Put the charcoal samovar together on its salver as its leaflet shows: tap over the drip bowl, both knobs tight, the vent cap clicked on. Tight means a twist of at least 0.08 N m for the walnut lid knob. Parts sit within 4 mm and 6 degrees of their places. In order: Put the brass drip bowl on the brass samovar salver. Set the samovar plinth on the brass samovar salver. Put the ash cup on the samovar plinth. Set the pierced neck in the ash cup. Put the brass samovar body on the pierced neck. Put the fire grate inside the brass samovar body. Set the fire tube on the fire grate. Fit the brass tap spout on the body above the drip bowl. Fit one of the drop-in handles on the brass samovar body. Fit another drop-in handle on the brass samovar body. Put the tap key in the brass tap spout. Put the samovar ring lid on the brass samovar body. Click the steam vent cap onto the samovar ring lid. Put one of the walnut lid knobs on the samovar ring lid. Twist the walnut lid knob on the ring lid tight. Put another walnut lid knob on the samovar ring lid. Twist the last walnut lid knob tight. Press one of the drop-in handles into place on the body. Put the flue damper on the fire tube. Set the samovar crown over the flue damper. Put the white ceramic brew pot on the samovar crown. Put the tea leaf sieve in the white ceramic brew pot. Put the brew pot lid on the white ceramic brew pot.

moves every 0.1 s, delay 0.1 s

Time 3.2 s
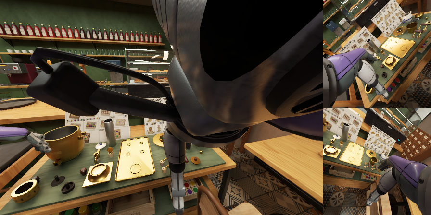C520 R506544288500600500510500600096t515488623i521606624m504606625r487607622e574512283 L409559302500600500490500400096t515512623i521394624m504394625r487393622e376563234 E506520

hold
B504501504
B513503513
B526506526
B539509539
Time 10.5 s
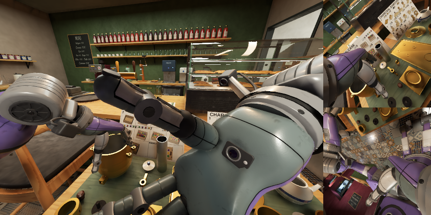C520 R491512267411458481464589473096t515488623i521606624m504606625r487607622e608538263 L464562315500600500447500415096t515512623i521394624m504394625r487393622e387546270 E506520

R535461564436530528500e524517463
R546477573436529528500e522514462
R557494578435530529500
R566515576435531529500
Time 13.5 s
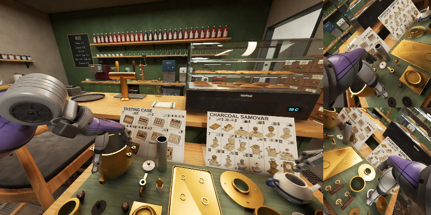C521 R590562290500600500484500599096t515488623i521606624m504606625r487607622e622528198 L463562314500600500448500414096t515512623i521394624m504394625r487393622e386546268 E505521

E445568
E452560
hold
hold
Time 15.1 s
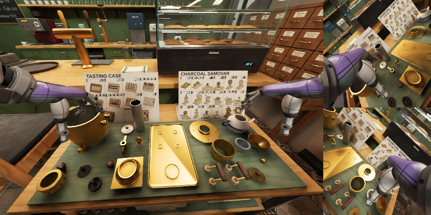C537 R574555310500600500462500593096t515488623i521606624m504606625r487607622e625522227 L444555305500600500469500405096t515512623i523394624m506394625r489459584e380539243 E492537

Lr500500491
Lr500499495
hold
Ri501500500r500492501 Lr500500499
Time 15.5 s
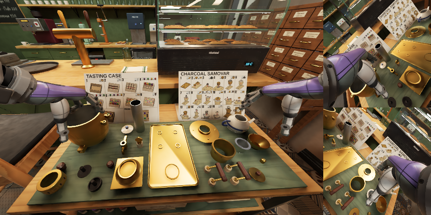C537 R574555310500600500462500593096t515488623i521606624m504606625r487607622e625522227 L444555305500600500469500405096t515512623i523394624m506394625r490460567e380539243 E492537

Ri502500500m501500500r500462496
Ri502500500m502500500r502437471
Rm502500500r502447450
Rr503473454
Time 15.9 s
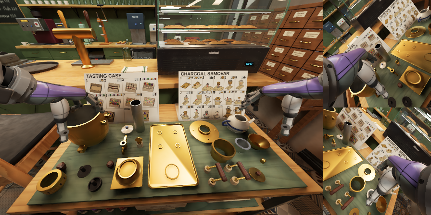C537 R574556310500600500462500593096t515488623i523606624m505606625r488553606e625522227 L444555305500600500469500405096t515512623i523394624m506394625r490460566e380539243 E492537

Rr501495473
hold
Rr500501495
R505505502500498500500t500502501i500497501m500499500 L502505499500503500500t500495501i501508501m500506500
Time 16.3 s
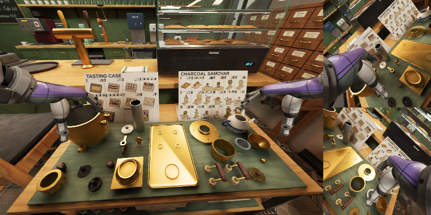C537 R574555310500600500462500593096t515488623i523606624m506606625r490540568e625522227 L444555305500600500469500405096t515512623i523394624m506394625r490460566e380539243 E492537

R513515506500495500500t500507502i500495502m500496501r500500498 L506513497500508500500t500490501m500510500
R523526510500490500500t500501500i500498501m500499500r500499500 L510523495500515500500t500492501i500507501m500505500
R531535514500487500500t499500500m500499500 L515531493500521500500t500495500i500503500m500505500
R536541516500485500500t500498499r500500501 L517537491500525500500t500493501i500504500m500503500r500500499
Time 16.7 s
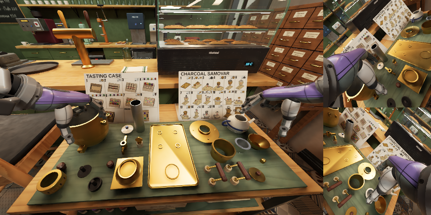C537 R580563313500600500453500588096t515491624i523602625m506604626r490540566e625522226 L447562304500600500455500411086t515503624i524403626m506401625r490460566e379543241 E492537

R537544517500484500500 L518540491500527500500t500499500i500501500m500502500
R538544517500484500500 L518540492500527500500
R538544517501484499500 L519540492500527500500
R538544517501484499500 L518540491500526500500r500500501e505516504
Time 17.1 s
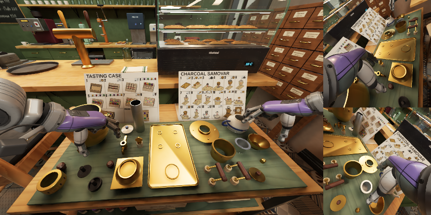C537 R596581320499600499435500576096t515490623i523603625m506604625r490540566e626526232 L454578300500600500425500434082t515501624i524404626m506404625r490460566e380550240 E492537

R537542516501484499500 L517539491500526500500e506515506
R533537514500485499500 L515533492500523500500
R526530511500488499500 L512526494500518500500
R516520507500493499500 L507517496500511500500
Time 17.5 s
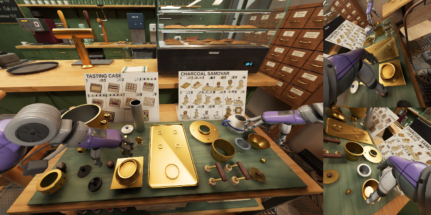C537 R610597326499600500420500560096t515490623i523603625m506604625r490540567e624534244 L461593297499600500407499463083t515502624i524404626m506404625r490460566e383556243 E492537

R507508503 L503507499
hold
hold
hold
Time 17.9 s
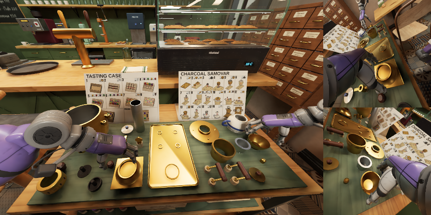C537 R613601327500600500418500557096t515490623i523603625m506604625r490540567e624536246 L462596296499600500405499469083t515502624i524404626m506404625r490460566e384557243 E492537

hold
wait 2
R499509500
R499518500
R499523500
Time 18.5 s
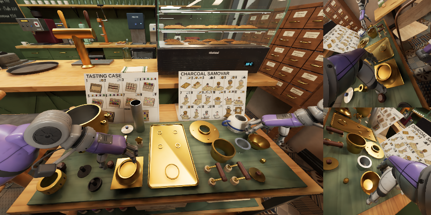C537 R612603327500600500418500557096t515490623i523603625m506604625r490540567e624536247 L462596296499600500405499469083t515502624i524404626m506404625r490460566e384557243 E492537

R500521500
R500512500
hold
R500500500
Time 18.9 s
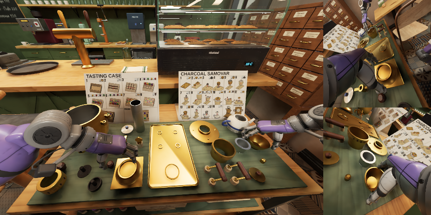C537 R612609327500600500418500557096t515490623i523603625m506604625r490540567e623538248 L462596296499600500405499469083t515502624i524404626m506404625r490460566e384557243 E492537

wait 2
Rt500510501i500496500m500495500
Rt500515501i500490500m500489500
Rt500515501i501489500m500488500
Rt500506500i501489500m500488500
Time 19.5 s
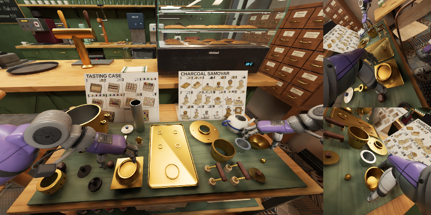C537 R612609327500600500418500557080t515501624i523595626m506596625r490540567e623538248 L462596296499600500405499469083t515502624i524404626m506404625r490460566e384557243 E492537

Rt500503500i501500500m501500500
Rt500509501i499498501m501500500r500500498
Rt501518500i499496501m500497500r500500497
Rt501518500i499492501m499494500r500500497
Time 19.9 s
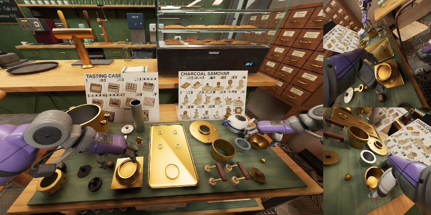C537 R612610327500600500418500557073t515505625i524594626m507592626r490540565e623538248 L462596296499600500405499469083t515502624i524404626m506404625r490460566e384557243 E492537

Rt501517499i499488500m499493499r500500497
Rm500493499r500500497
R500499500r500500497
R500497500r500500497
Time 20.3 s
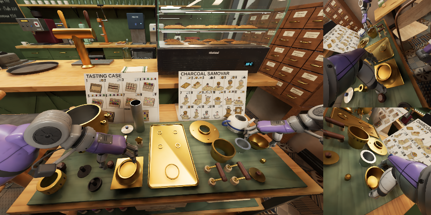C537 R612610327500600500418500557070t515506625i524592625m506591625r490540561e623538248 L462596296499600500405499469083t515502624i524404626m506404625r490460566e384557243 E492537

R500492500
R500485500i499491501r500501497
R498475499500499500500
R496465499
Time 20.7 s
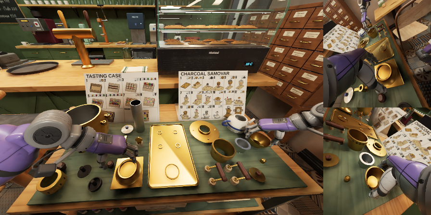C537 R612604327500600500418500557070t515507625i524593625m506591625r490541558e624536247 L462596296499600500405499469083t515502624i524404626m506404625r490460566e384557243 E492537

R488457497500498500500i499490501r500501499
R476458493500496500500
R463466490500493501500
R454479487499491501500t502517499r500501499
